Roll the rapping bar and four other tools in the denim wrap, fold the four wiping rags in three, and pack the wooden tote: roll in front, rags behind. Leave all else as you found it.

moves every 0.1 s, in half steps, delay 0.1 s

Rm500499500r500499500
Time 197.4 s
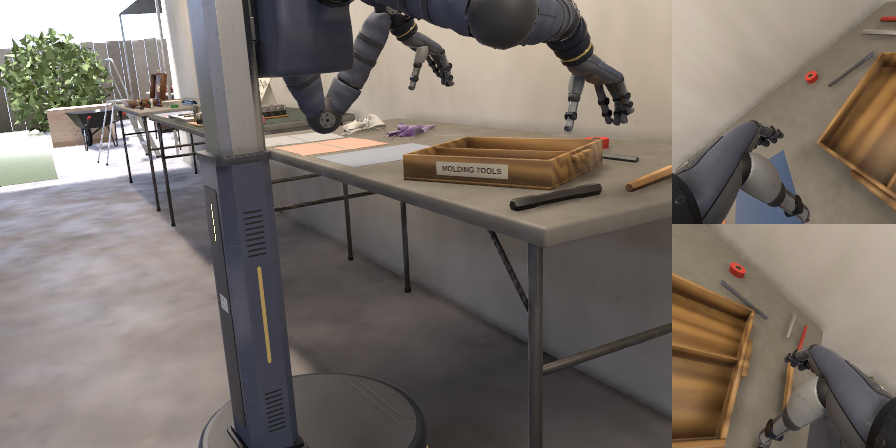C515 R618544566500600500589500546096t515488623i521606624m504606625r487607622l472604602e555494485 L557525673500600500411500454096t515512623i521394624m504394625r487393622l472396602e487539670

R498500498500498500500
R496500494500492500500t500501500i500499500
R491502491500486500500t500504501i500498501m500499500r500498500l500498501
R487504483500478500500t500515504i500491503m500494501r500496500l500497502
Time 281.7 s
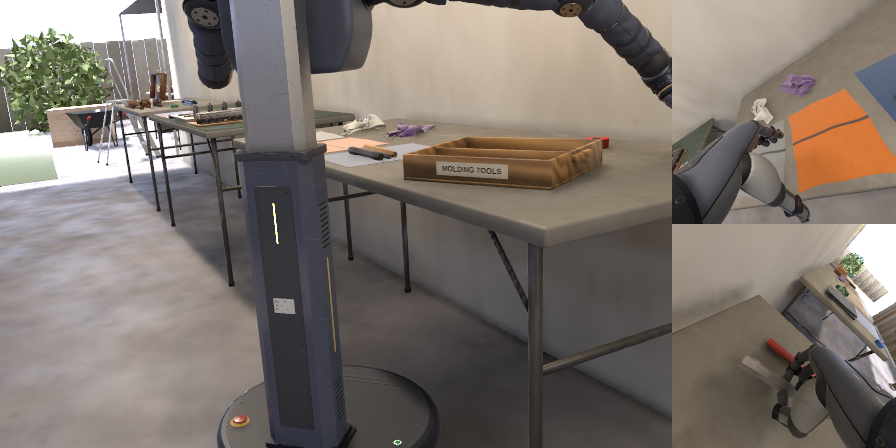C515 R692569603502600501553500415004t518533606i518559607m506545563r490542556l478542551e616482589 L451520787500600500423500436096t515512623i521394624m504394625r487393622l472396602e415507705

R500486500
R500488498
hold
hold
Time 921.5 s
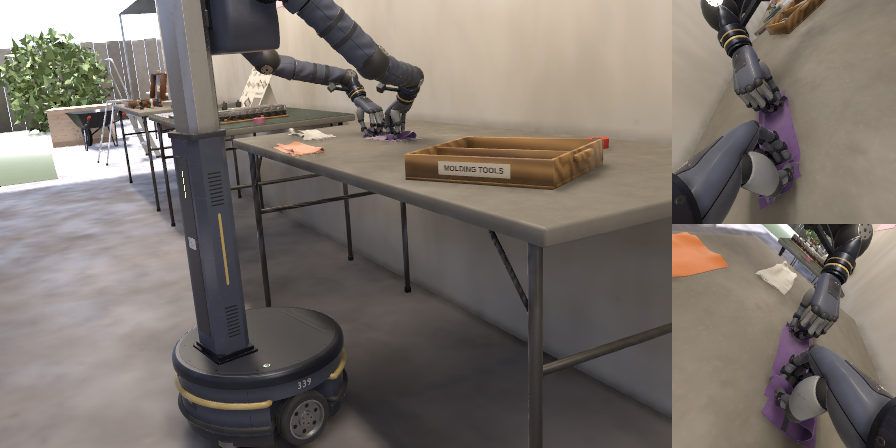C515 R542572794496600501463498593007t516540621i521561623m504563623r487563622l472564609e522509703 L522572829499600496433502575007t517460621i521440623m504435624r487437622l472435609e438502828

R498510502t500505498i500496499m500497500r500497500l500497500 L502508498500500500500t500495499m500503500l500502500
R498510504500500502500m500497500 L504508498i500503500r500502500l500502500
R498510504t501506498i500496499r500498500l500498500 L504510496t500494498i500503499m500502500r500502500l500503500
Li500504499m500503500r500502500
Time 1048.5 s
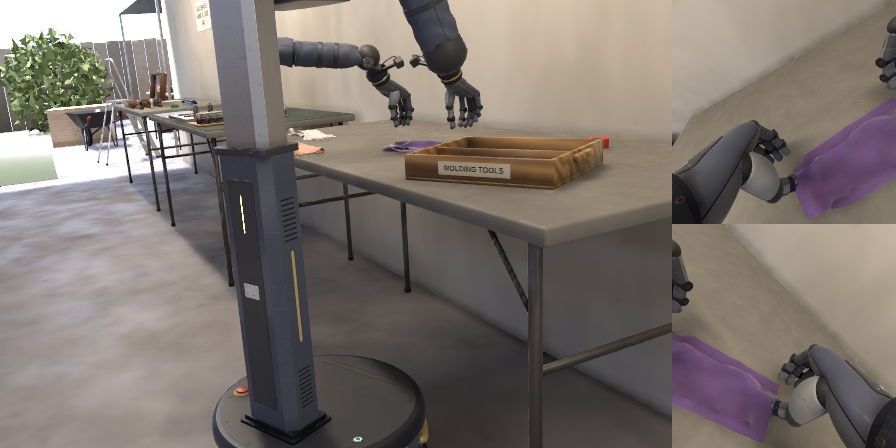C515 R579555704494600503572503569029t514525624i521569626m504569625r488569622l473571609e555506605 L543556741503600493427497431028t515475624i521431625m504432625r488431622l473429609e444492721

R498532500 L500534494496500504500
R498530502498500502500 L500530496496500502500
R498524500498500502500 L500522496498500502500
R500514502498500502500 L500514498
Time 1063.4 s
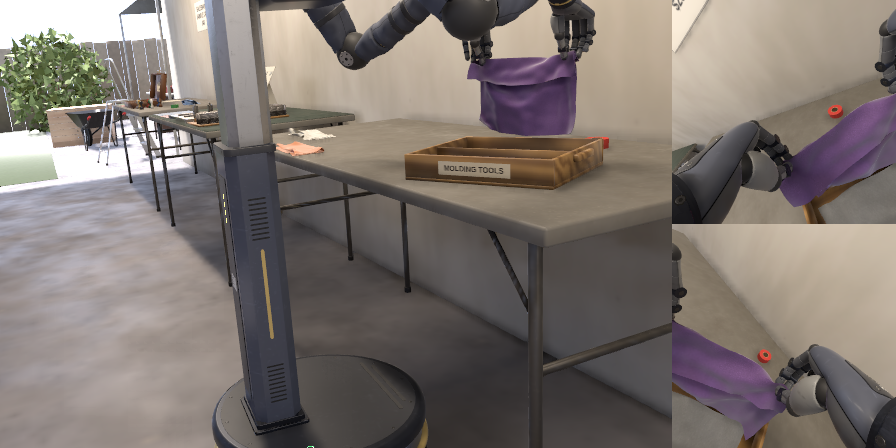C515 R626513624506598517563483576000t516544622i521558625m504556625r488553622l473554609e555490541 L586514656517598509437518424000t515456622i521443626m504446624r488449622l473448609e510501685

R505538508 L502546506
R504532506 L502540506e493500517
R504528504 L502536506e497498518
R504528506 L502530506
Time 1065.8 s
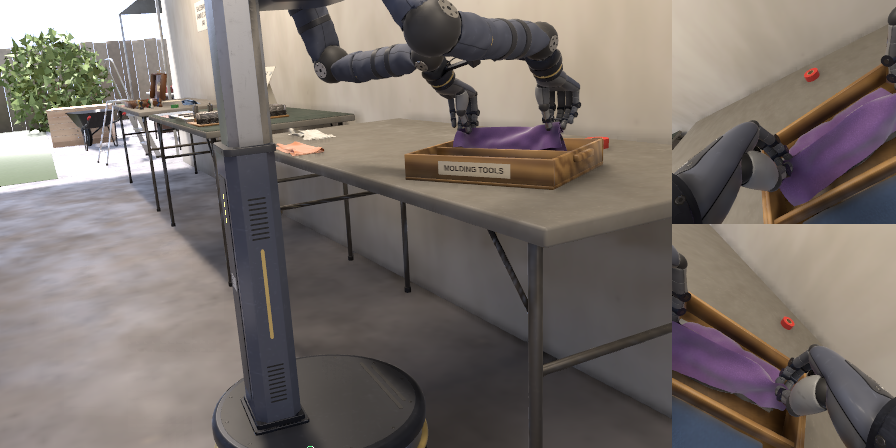C515 R611550607502599513564489576000t516544622i521558625m504556625r488553622l473554609e538495530 L574552641513599504436512424000t515456622i521443626m504446624r488449622l473448609e495508679

R489522487 L485522485
R494516494 L491516493
R498510498 L498510498
R498506500
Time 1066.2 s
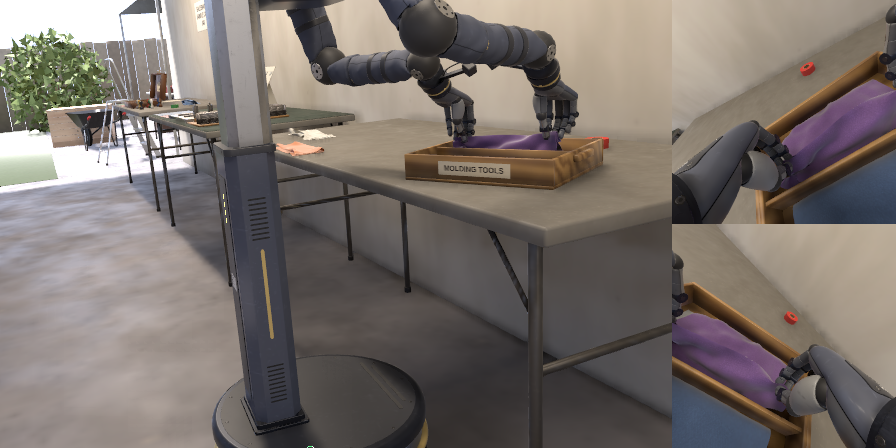C515 R609553605502599513564489576000t516544622i521558625m504556625r488553622l473554609e536495528 L571556638512599504436511424000t515456622i521443626m504446624r488449622l473448609e493509676

hold
hold
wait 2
R502500502
R504502504 L502502504
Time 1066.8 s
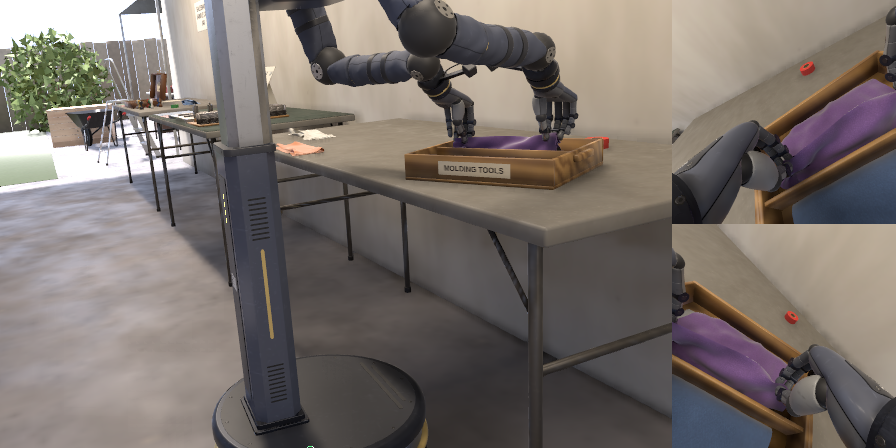C515 R609554605501599513564489576000t516544622i521558625m504556625r488553622l473554609e536495528 L571557638512599504436511424000t515456622i521443626m504446624r488449622l473448609e493509676

R505504508500500498500 L505502508
R509508515504500496500 L511506513502500498500
R516512521506500496500 L517510519506502496500e511496513
R520518523506500496500 L520514523508500493500e513496513
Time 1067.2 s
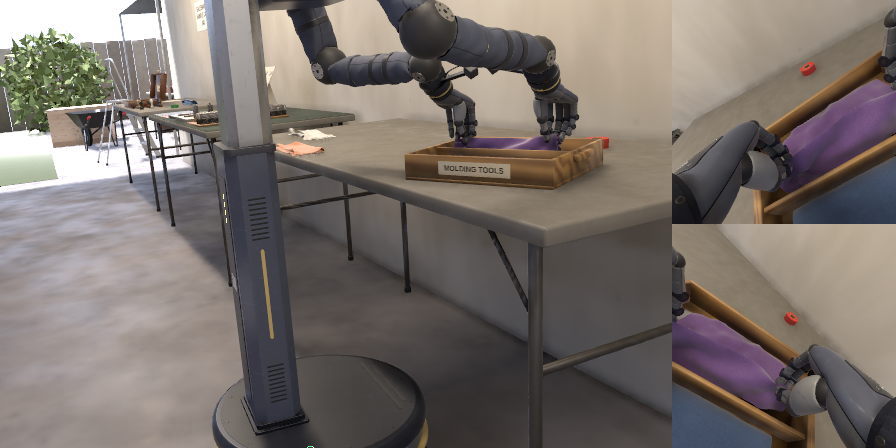C515 R611556607503599514564487576000t516544622i521558625m504556625r488553622l473554609e536496530 L573558640513599505436512424000t515456622i521443626m504446624r488449622l473448609e493509677

R520520525508500493500 L520516523506500494500
R520522525508500493500 L520516523506500494500
R522520524508500493500 L518514523508500493500
R520518521508500493500 L518514521508500493500
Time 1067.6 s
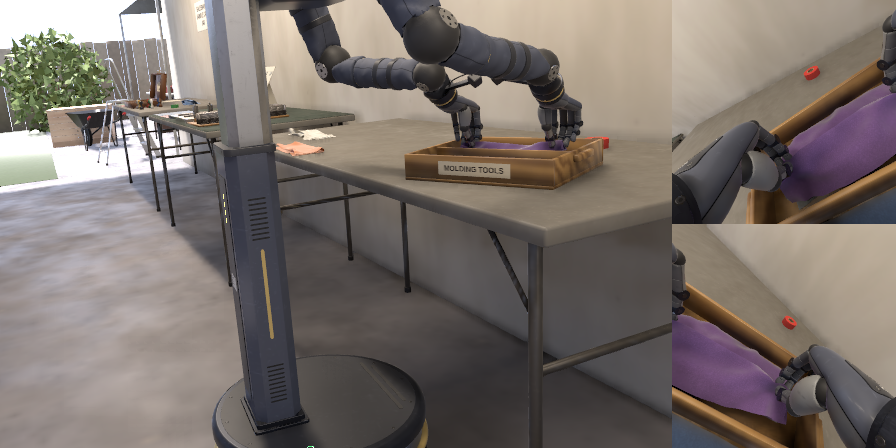C515 R615560613507598519563481575000t516544622i521558625m504556625r488553622l473554609e538498535 L577561645518598510437519425000t515456622i521443626m504446624r488449622l473448609e496508679

R518518521506500494500 L515514519508500493500
R517516519506500494500 L515512517506500496500
R515514519506500496500 L515510517506500496500m500504499
R511510513504500496500r500499500 L511508513504500496500
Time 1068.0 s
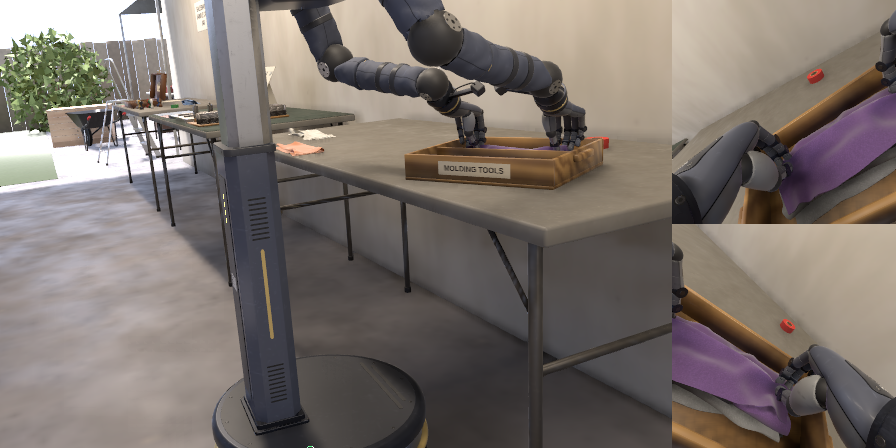C515 R620563617511596524562475574000t516544622i521558625m504556625r488553622l473554609e540499541 L581564649521597515437525426000t515456622i521443626m504446624r488449622l473448609e497507679

R507508510 L507506508
L502502504502500498500
hold
R500498500
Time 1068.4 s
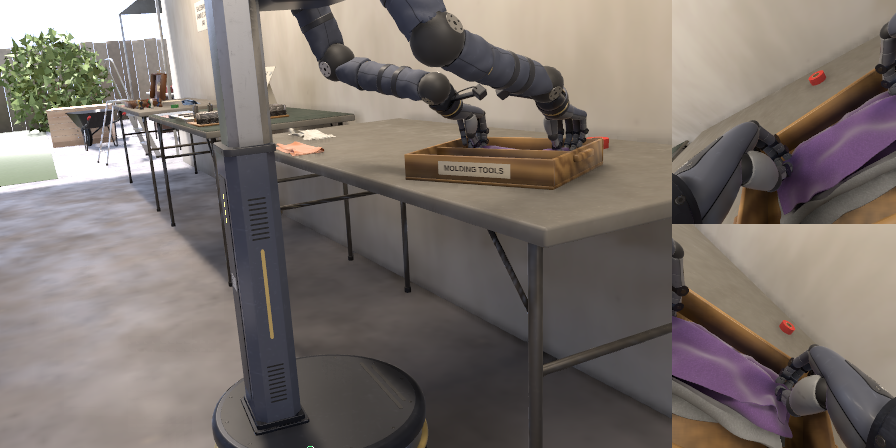C515 R621565619512596525562473574000t516544622i521558625m504556625r488552622l473554609e542500543 L582565651523596516438528427000t515456622i521443626m504446625r488449622l473448609e498507679

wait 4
L500500498
hold
hold
hold
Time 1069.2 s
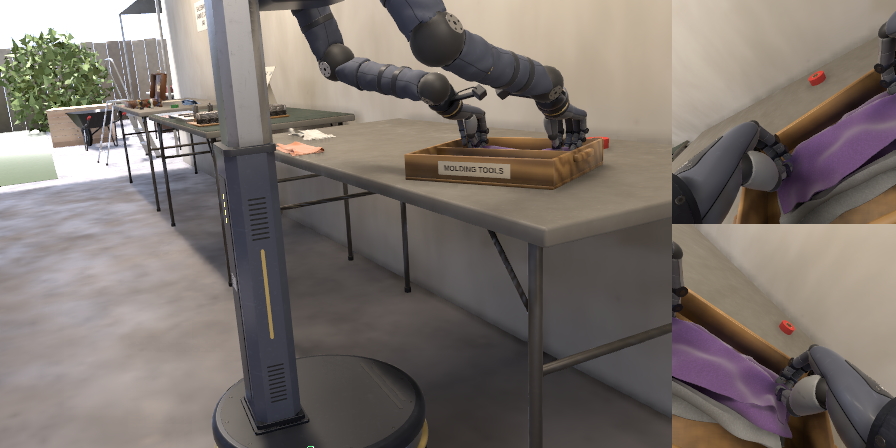C515 R621565619512596525562473574000t516544622i521558625m504556625r488552622l473554609e542500543 L582565651523596517438528427000t515456622i521443626m504446625r488449622l473448609e498507679

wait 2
Rt501509497 L498500502
R498500500t500507498i500493498 Lt501491497i500509497m500502499r500499500l500499500
R498500498 Lt500499500i500504499m500499500r500496500l499495500
Rt500504498i500494498m500498499r500501500l500501500 L498500500t500507501i500500499m500496500r500493500l499493500
R500500498502500500500t500497500i500498499m500501500r500505500l500505500 Lt499508501r500493500l500494500
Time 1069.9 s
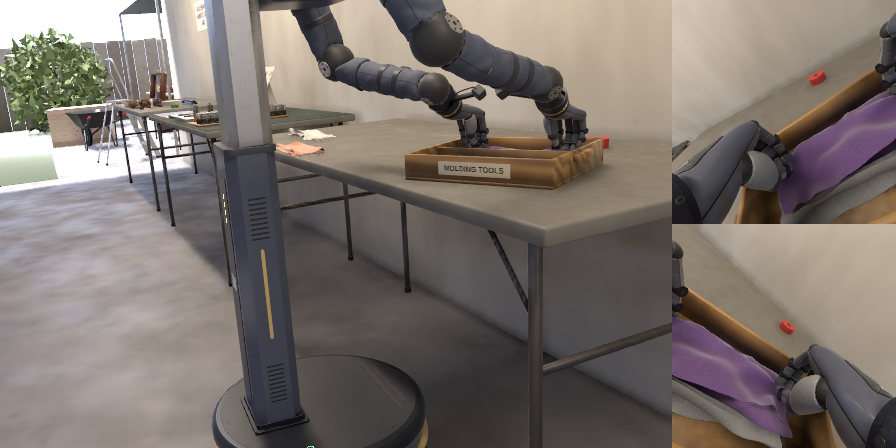C515 R621565619512596525562473574000t516544622i521558626m504556625r488552622l473554609e542500543 L582565651523596516438528427000t515457623i521443626m504445625r488447622l472445609e498507679

R498500498t499491502i500502500m500503501r500507500l499508500 Lt500511502i500496500m500495501r500493500l500494500
Rt499491502r500507500l500506500 L498500500t500506501m500497500r500496500
R498498498t499490502i500505501m500505501r500506500l500506500 L498500500500500502500t500504500i500496500m500496500r500496500l500496500
Rt500495501i500503500m500503500 Li500498500
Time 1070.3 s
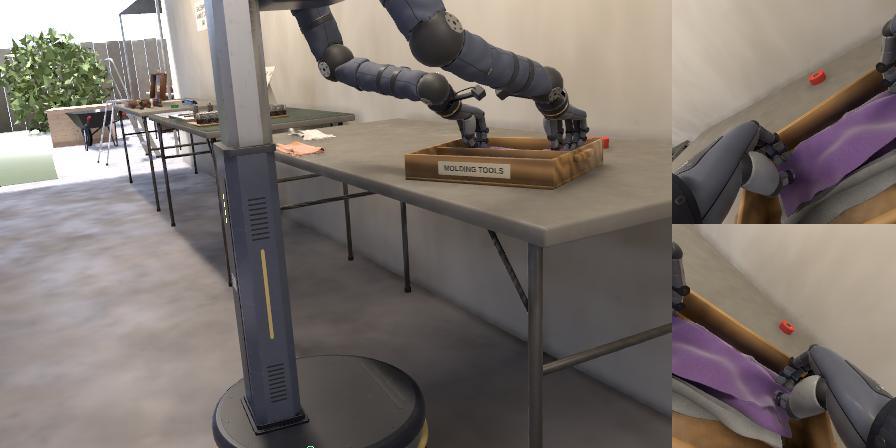C515 R620565618513596526562472574009t515535624i521559625m504559626r488560622l472562609e541500543 L582565651523596517438528427012t515467624i521440625m504440625r488439622l472438609e498507679

R498498500 Lt500501500
Ll500499500
hold
Rt500499500i500502500m500502500r500501500l500501500 Lt500502500i500498500m500498500r500498500l500498500
Rt500498500r500502500l500502500 L498498500
Rt500499500l500501500 L498498498t500502500i500497500m500498500r500498500l500498500
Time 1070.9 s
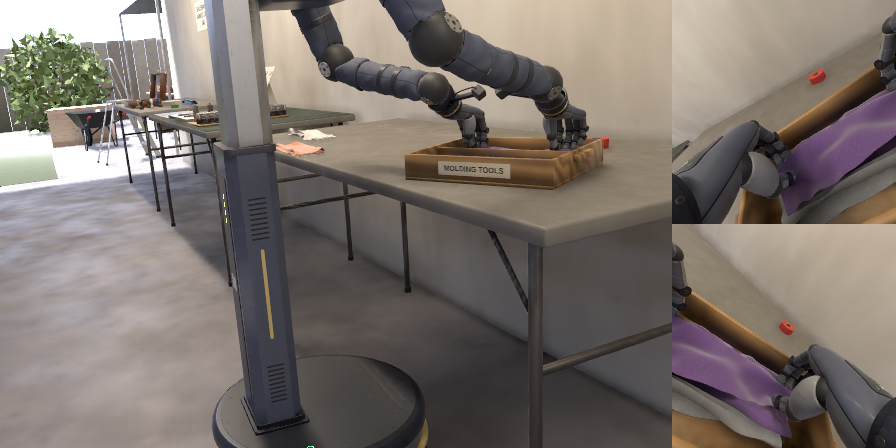C515 R620564618513596526562472574016t515531625i521562625m504562625r488563622l473565609e541500542 L582565651523596517438527427016t515469624i521438625m504438625r488437622l473435609e498507679

R498496500t500497500i500502500m500503500r500503500l500503500 L498498498t500502500m500498500r500498500l500498500
R498494500t500498500m500502500r500502500l500501500 L500496500t500503500i500497500m500497500r500497500l500497500
R498488500498500502500t500497500i500503500m500503500r500503500l500503500 L500490500498500500500
R500480500496500504500i500502500m500501500r500501500 L500480502496500502500t500502500i500498500m500498500r500498500l500498500
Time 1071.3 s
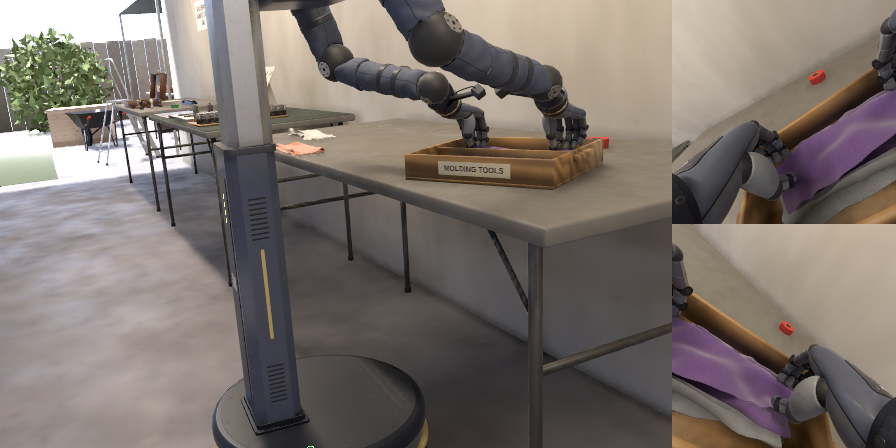C515 R620564618512596526562472574021t515529625i521565625m504565625r488566622l473567609e541500542 L581564650523596517438527427022t515472624i521435625m504435625r488434622l473432609e498507679

R500466498494500504500t500498500i500502500m500502500r500502500l500502500 L500468502494500504500
R498454498490500507500 L498458500490500507500t500501500i500499500m500499500r500499500l500498500e503496518
R498444496489500509500t500498500i500501500l500501500 L498444498489500509500t500501500i500499500r500499500e507496518
R500434496489500511500i500502500m500501500r500501500l500502500 L498432496489500511500t500502500i500499500m500499500r500499500e507496514
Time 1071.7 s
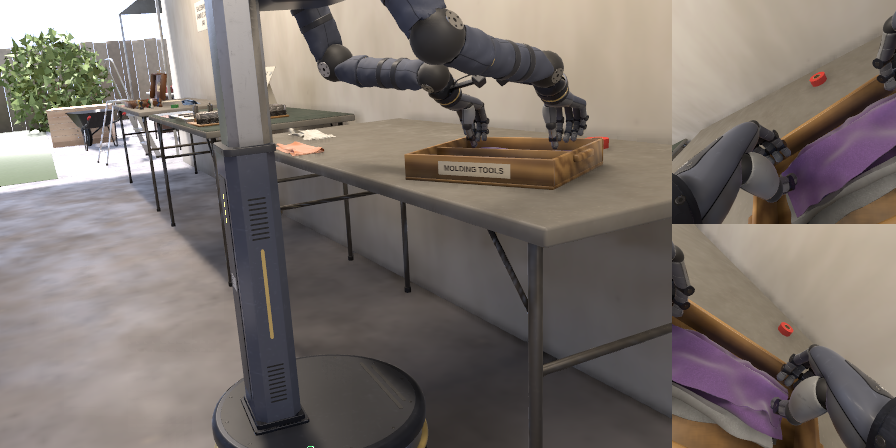C515 R620557618509597521563478575025t515527625i521567625m504567626r487568622l473569609e542498540 L581558650520597512437522426025t515473624i521433625m504433625r488432622l473430609e497507682

R498432494487500511500m500501500 L498430496489500511500i500499500r500499500e509496509
R498430494489500509500 L498432496489500511500e512494505
R496446496490500507500 L498446496491500509500
R498464498494500506500 L500464496494500506500
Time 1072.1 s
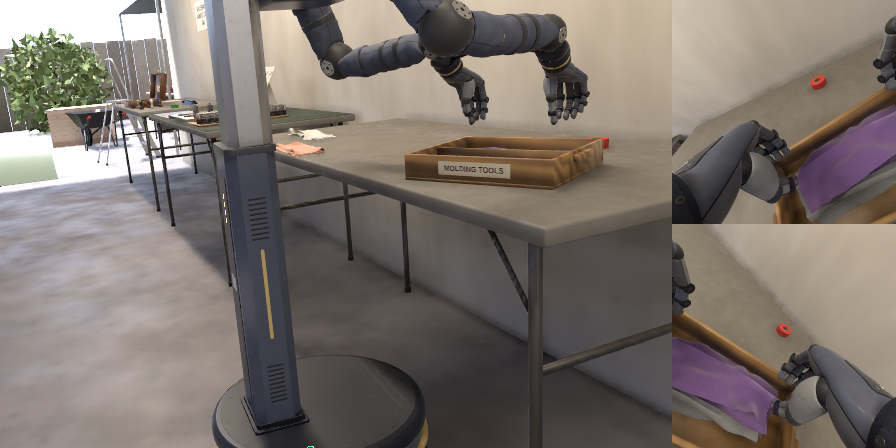C515 R619543616502599513564489576028t515525625i521569625m504568626r487569622l473571609e545495537 L580544649512599504436511424028t515475624i521432625m504432625r488431622l473429609e499506684

R498484498496500504500 L500482498
hold
hold
hold
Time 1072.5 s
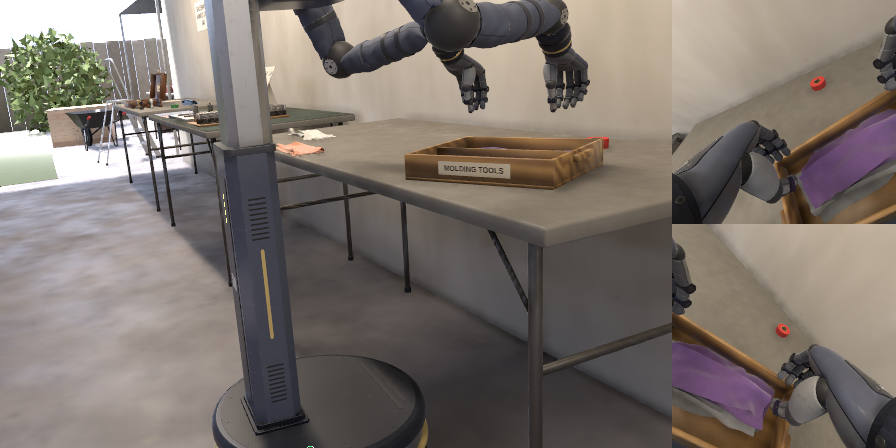C515 R618539616499600510564493576028t515525625i521569625m504568626r487569622l473571609e547494537 L580539649509600501435507424028t515475624i521432625m504432625r488431622l473429609e501506684

B500500498
B500500493
B500500485
B500500475
L500500498 B500500466
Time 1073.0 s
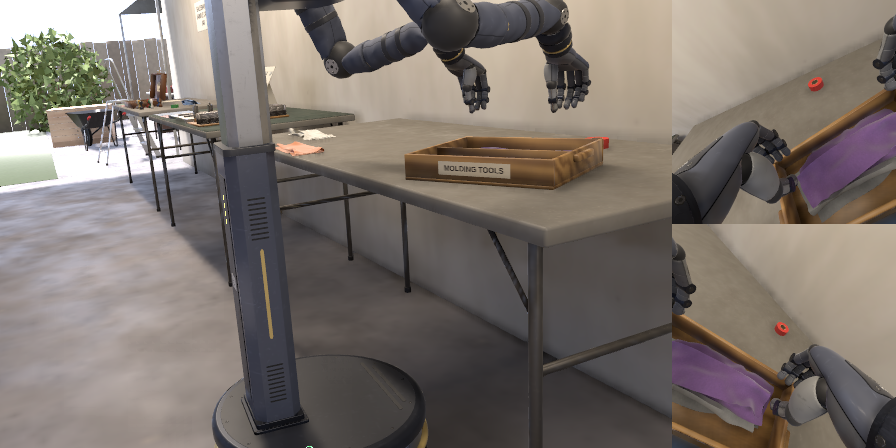C515 R618539613499600510566493575028t515525625i521569625m504568626r487569622l473571609e546494535 L581539647509600501434507425028t515475624i521432625m504432625r488431622l473429609e502506683

R500500496 B500500458
B500500450
L500500498 B500500443
B500500437
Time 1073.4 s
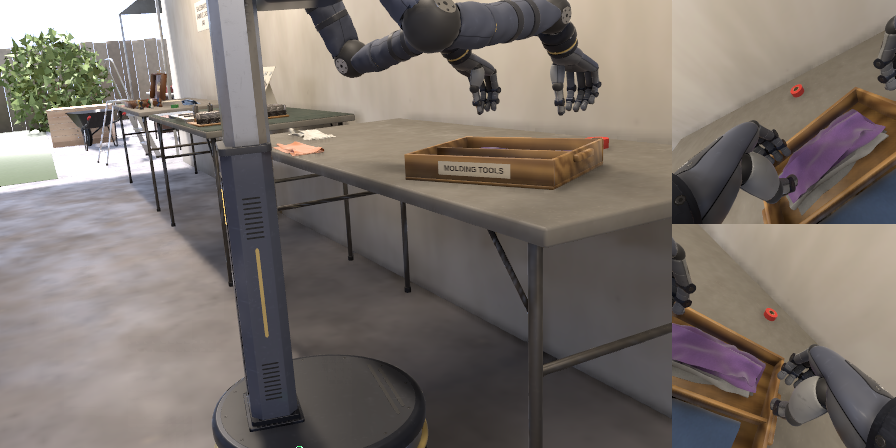C515 R617539595501600510574493567028t515525625i521569625m504568626r487569622l473571609e535494527 L584539633509600500426507434028t515475624i521432625m504432625r488431622l473429609e510506679

B500500431
R500498498 B500500426
B500500422
L498498498498502500500 B500500419
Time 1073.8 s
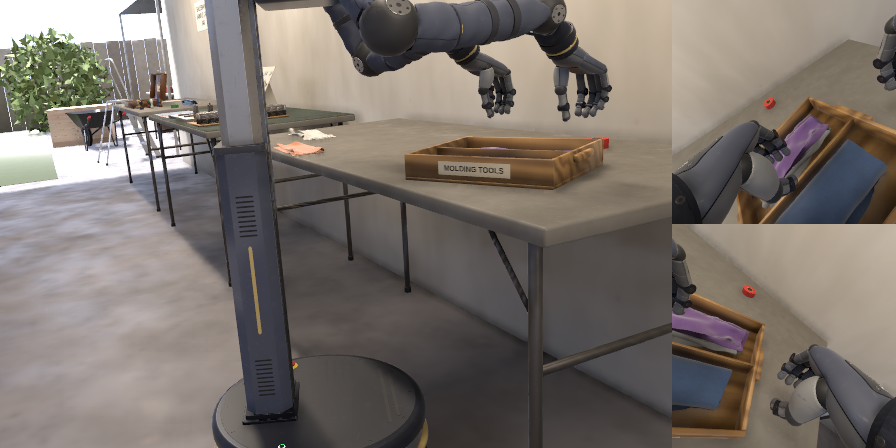C515 R610539566502600509586493550028t515525625i521569625m504568626r487569622l473571609e516493516 L585539610509600498414507450028t515475624i521432625m504432625r488431622l473429609e521506669

R498500500 B500500417
L500500500500500500500 B500500416
B500500416
B500500417
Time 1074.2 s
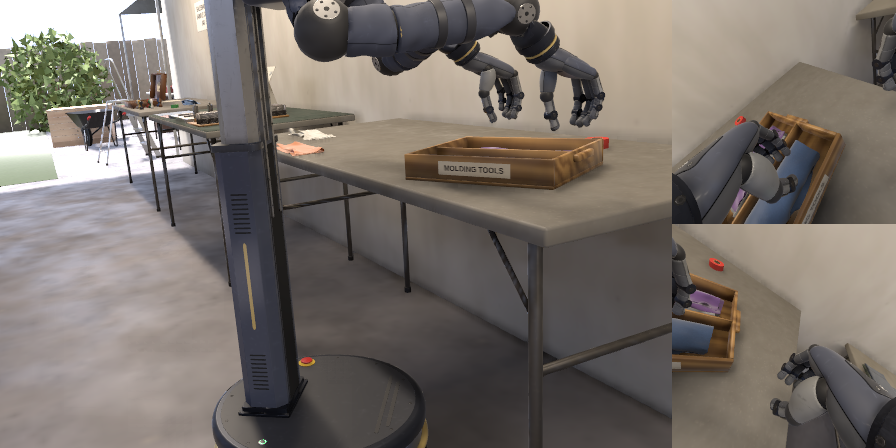C515 R593538534505600508596493528028t515525625i521569625m504568626r487569622l473571609e490493507 L580539582508600495404507473028t515475624i521432625m504432625r488431622l473429609e533506656

B500500419
B500500422
B500500427
B500500432
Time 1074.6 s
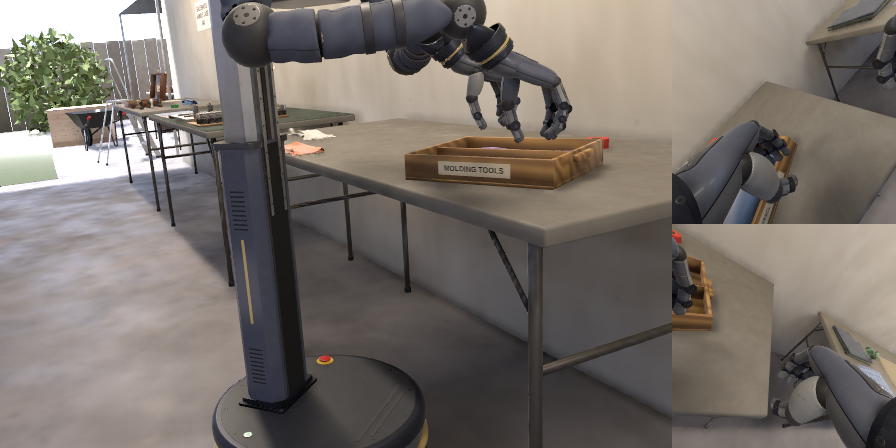C515 R570539506507600507600493504028t515525625i521569625m504568626r487569622l473571609e464493506 L568539557507600494400507496028t515475624i521432625m504432625r488431622l473429609e540506639

L500500502 B500500438
R502500502 B500500444
B500500451
B500500459
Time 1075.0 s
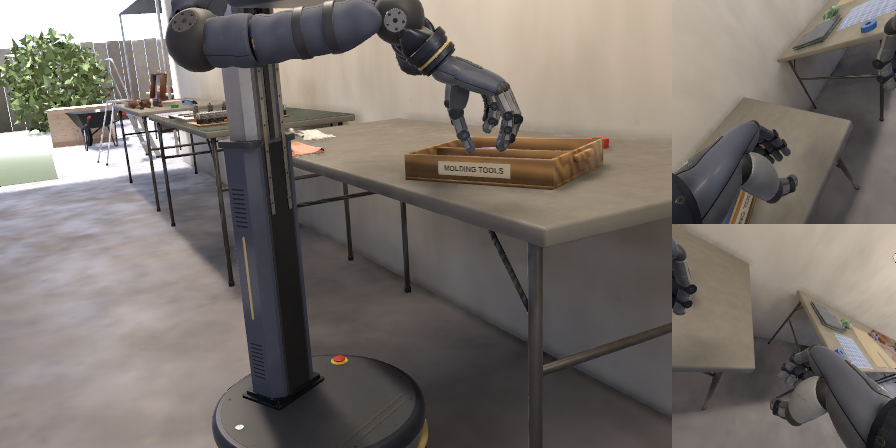C515 R547539490508600506599493485028t515525625i521569625m504568626r487569622l473571609e443493509 L555539540506600492401507515028t515475624i521432625m504432625r488431622l473429609e543506626

L502500502 B500500468
B500500477
R502500502 L502500502 B500500486
R504500502 L502500504
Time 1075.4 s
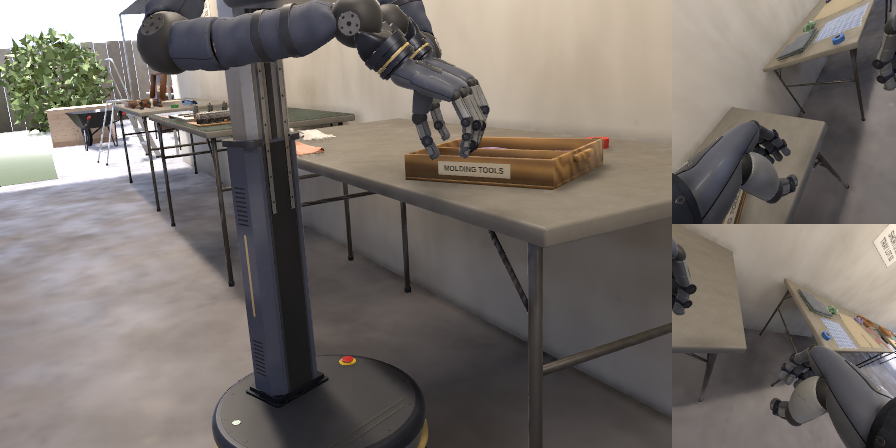C515 R534539483508600505597493476028t515525625i521569625m504568626r487569622l473571609e432494512 L547539531505600492403507525028t515475624i521432625m504432625r488431622l473429609e544506619

B496500500
B490500501
B483500500
B477500500
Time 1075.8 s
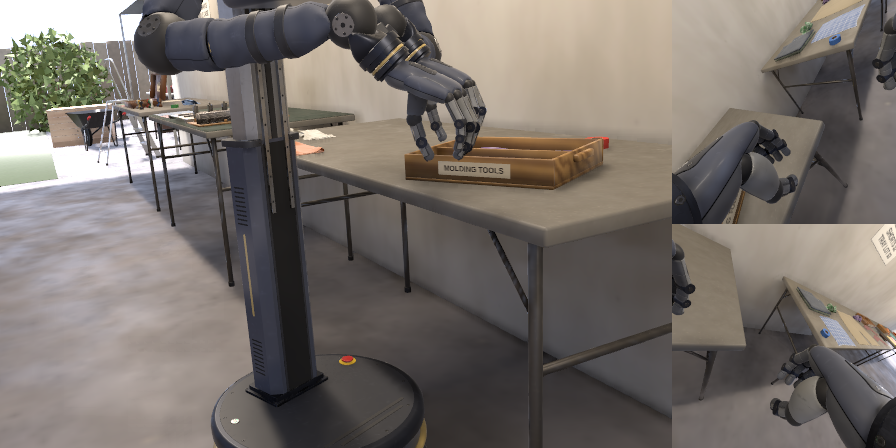C515 R533539483508600505597493475028t515525625i521569625m504568626r487569622l473571609e430494514 L546539532505600492404506526028t515475624i521432625m504432625r488431622l473429609e543506620

B471500500
B464500500
B458500500
B453500500
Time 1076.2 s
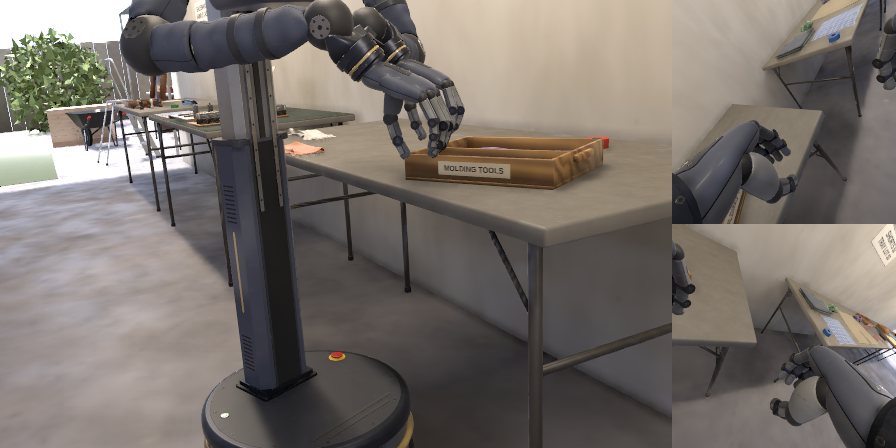C515 R524539492508600505596493475028t515525625i521569625m504568626r487569622l473571609e422494522 L537539541505600492404507526028t515475624i521432625m504432625r488431622l473429609e534506628

B448500500
B443500499
R498498502 B439500499
B436500500
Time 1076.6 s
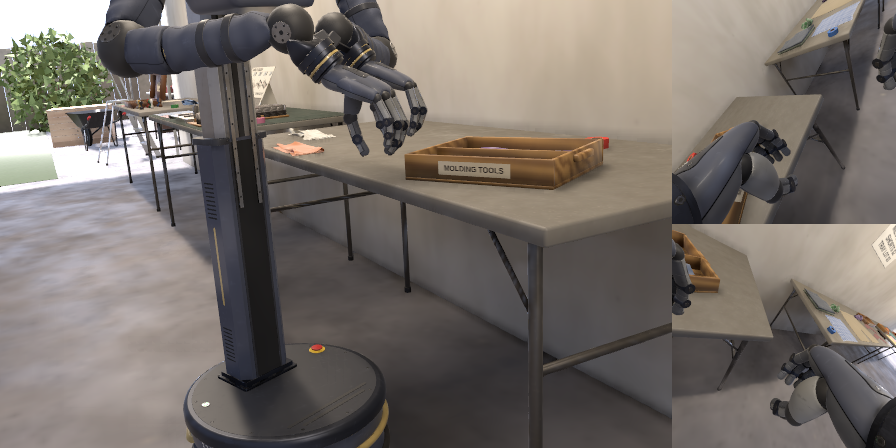C515 R508539507508600505596493475028t515525625i521569625m504568626r487569622l473571609e407494538 L522539556505600492404507526028t515475624i521432625m504432625r488431622l473429609e519506644

B432500500
B429500500
B428500499
B427500499
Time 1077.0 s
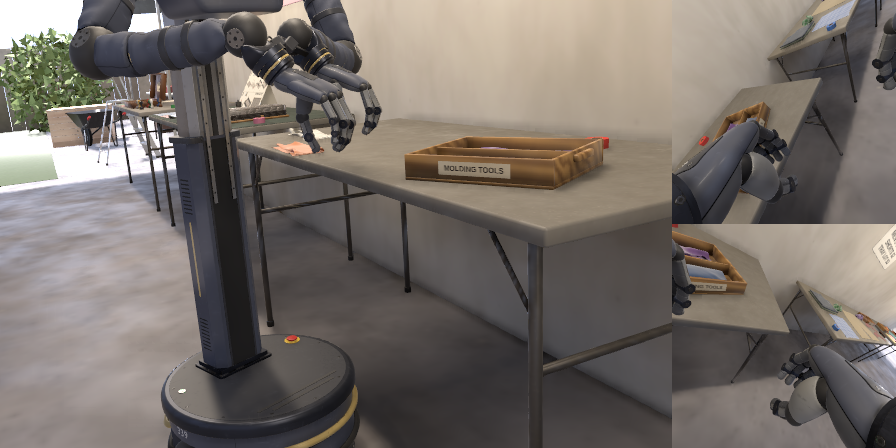C515 R488539528508600505596493474028t515525625i521569625m504568626r487569622l473571609e386494558 L501539577505600492404507526028t515475624i521432625m504432625r488431622l473429609e499506664

B426500499
B425500500
B426500500
B427500500
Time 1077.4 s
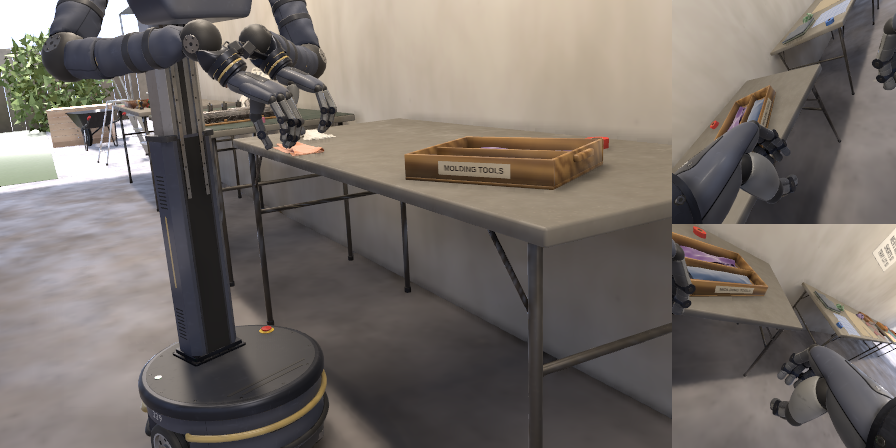C515 R466539550508600505596493474028t515525625i521569625m504568626r487569622l473571609e364494581 L479539599505600492404507526028t515475624i521432625m504432625r488431622l473429609e477506686

B429500499
B431500499
B434500499
B437500500
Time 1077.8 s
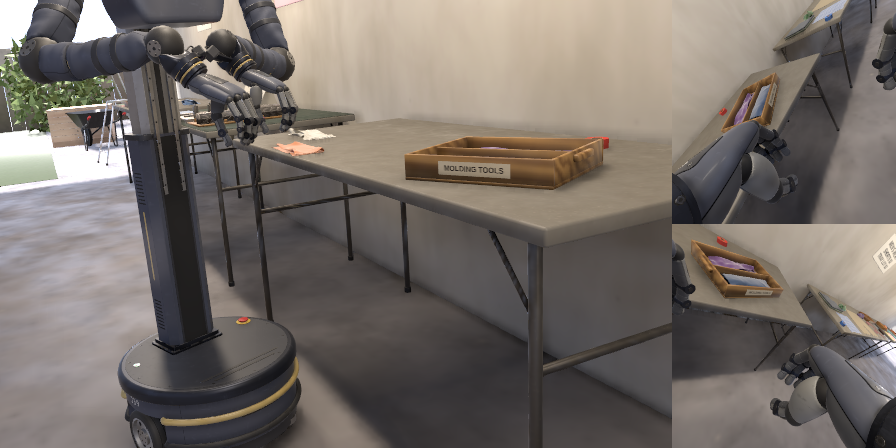C515 R444538572508600505596493474028t515525625i521569625m504568626r487569622l473571609e342494603 L457539621505600492404507526028t515475624i521432625m504432625r488431622l473429609e455506708

B441500500
B446500500
B451500500
B456500500
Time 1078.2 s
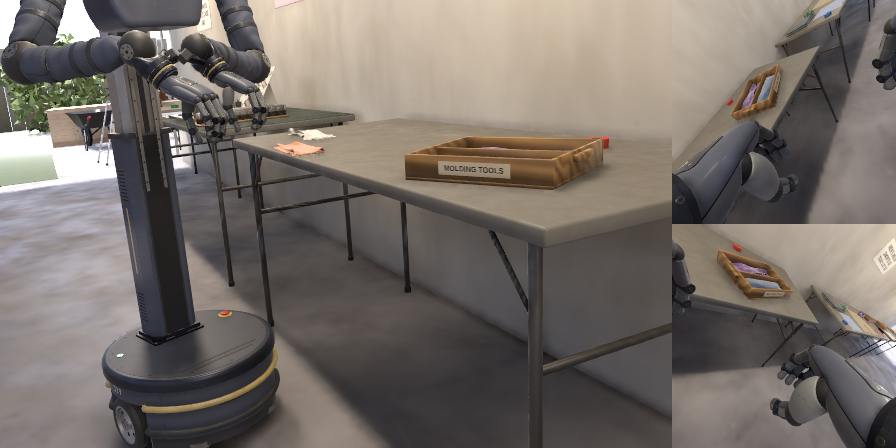C515 R426538590509600505596493474028t515525625i521569625m504568626r487569622l473571609e325494621 L439539639505600492404507527028t515475624i521432625m504432625r488431622l473429609e438506726

B461500499
B467500499
B474500500
B481500500
